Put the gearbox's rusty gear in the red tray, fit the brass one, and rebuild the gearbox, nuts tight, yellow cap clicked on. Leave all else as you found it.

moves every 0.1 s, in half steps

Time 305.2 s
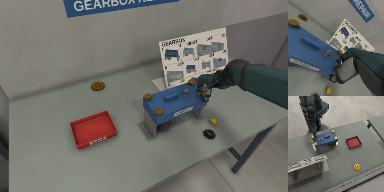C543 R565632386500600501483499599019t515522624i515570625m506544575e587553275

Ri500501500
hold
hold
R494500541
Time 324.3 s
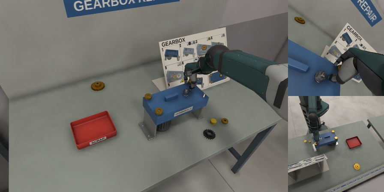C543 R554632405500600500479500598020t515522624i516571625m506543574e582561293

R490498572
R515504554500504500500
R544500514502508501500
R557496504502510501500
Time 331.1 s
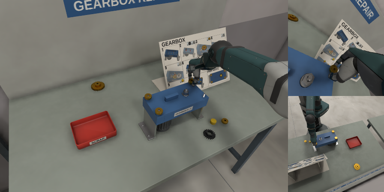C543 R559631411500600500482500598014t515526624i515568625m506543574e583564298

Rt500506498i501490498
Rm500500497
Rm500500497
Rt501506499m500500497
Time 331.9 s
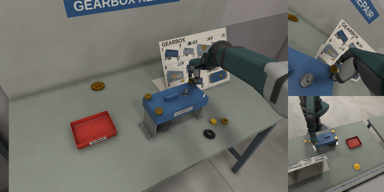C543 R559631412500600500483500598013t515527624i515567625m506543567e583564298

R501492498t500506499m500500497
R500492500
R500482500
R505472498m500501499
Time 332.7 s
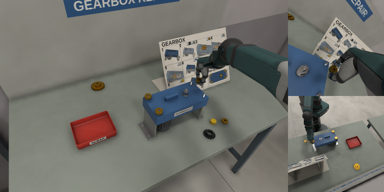C543 R566627409500600500486500599014t515526624i515566625m506544563e587561293

R597546464500516500500
R600552463500516500500
R597554464498518499500
R596556466498518499500
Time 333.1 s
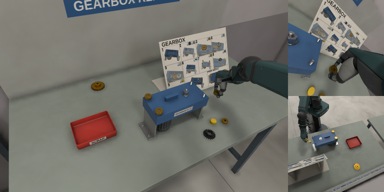C543 R586637401500600500499500600014t515526624i515566625m506544563e592558288

R594562467500518500500
R589566468500516500500
R580574468500514500500
R569582474500512500500
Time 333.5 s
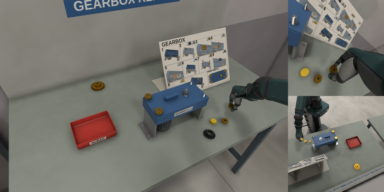C543 R607654393500600500514500599014t515526624i515566625m506544563e597558288

R545578484500508500500
R523566492500504500500
R510550496
R505534498t499505499i501494499
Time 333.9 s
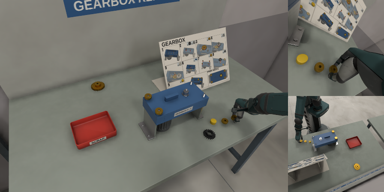C543 R613668391500600500518500598014t515526624i515566625m506544563e600561293

R503516499t500502500i501498500
Rt500499500i500501500
Rt501497500i500503500
Rt500495500i499505500
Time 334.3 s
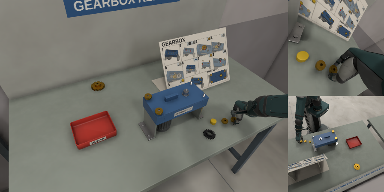C543 R613670391500600500518500598017t515524624i515568626m506544563e600562295

Rt500494500i500507500m500499505
Rt500496500i500505500m500500506
Rm500500506
Rm500500506
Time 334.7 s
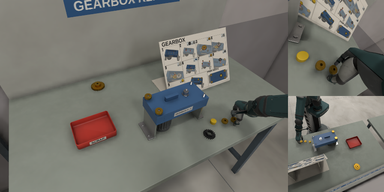C543 R613670391500600500518500598025t515519624i515575626m506544569e600562294

hold
Rm500500503
hold
Rm500500501
R500498500
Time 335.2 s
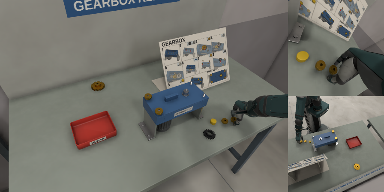C543 R613670391500600500518500598025t515519624i515575626m506544574e600562294

R499482502
R499458502
R494430500500498500500
R487408499
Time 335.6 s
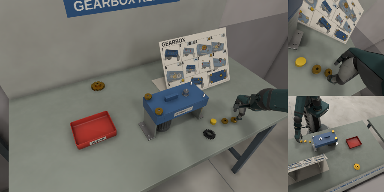C543 R613662391500600500517500599025t515519624i515575626m506543574e599559290

R477400499500496500500
R463400500500492500500i500499500
R444408499498488499500t500504499i501495499m500500499
R429416499498486499500t500503500i500496500m500500501
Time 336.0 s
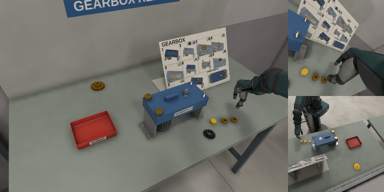C543 R603638391500600500510500599022t515521624i515572625m506543573e596555280

R418430499500484500500t500503500i500496500m500500499
R408442499500482500500i499500500m500500501
R399456499499480502500t500503500i500496499m500501500
R395466498499480502500t499500500i500501500m500500501
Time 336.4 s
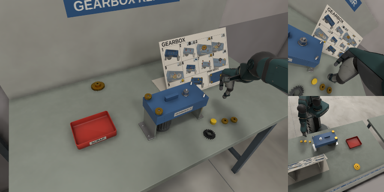C543 R584627390500600500496500600018t515523624i515569625m506544574e592553276

R389474495499478502500t500499500
R385478496500478500500
R382486497499478502500
R384492498499478502500
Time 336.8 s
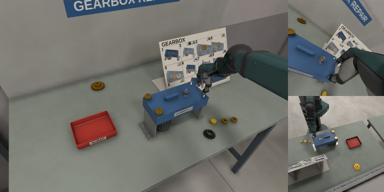C543 R560622390500600500480500598020t515522624i515571625m506543574e587553277

R385496496500478500500
R385498496501480503500
R383498495501480503500
R383500495499480502500
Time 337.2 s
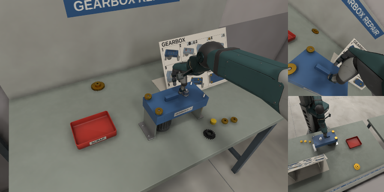C543 R539622389500600500467500594020t515522624i515571625m506543574e581555281

R386506494500480500500
R391516496500482500500
R415526495501488503500
R443536496501492503500
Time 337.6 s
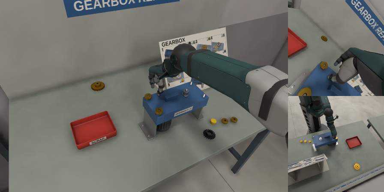C543 R517626389500600500455500589020t515522624i515571625m506543574e573559286

R471540497
R490538498
R498522499
R500506500
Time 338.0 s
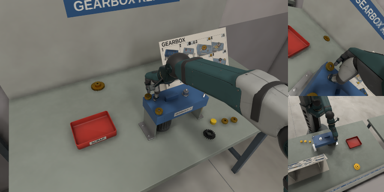C543 R514632388500600500453500589020t515522624i515571625m506543574e572561288

hold
hold
R517502485
R527502472500502500500
R500498474500498500500
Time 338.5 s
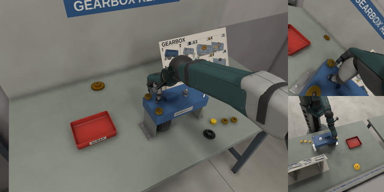C543 R517632385500600500454500589020t515522624i515571625m506543574e573559285

R464498483500492500500
R447502476498490499500
R445502466498490499500i502493499
R449500503500492500500i503488499
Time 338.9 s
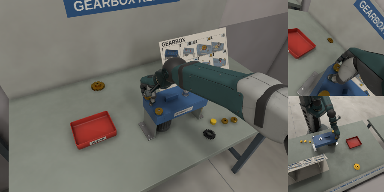C543 R509632381500600500449500586023t515522624i515576626m506543574e571559284

R457498551i501492499
R493502553500504500500i500499500
R534500527500508500500
R552496521502510501500t498501500
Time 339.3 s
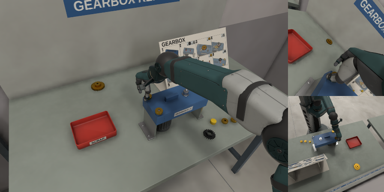C543 R507632389500600500450500587021t522521624i516570625m506543574e568563291

R551500530500510500500t494502500
R545502495
R538502449t494509499
R505496446502496501500t498503499i500501500
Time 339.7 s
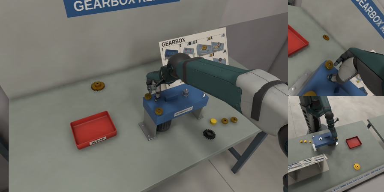C543 R517632387500600500454500589020t515522624i516571625m506543574e573559286

R466498473500492500500t499500500
R447504476498490499500t501499500i501498500
R445502466498488499500
R450498501i502489499
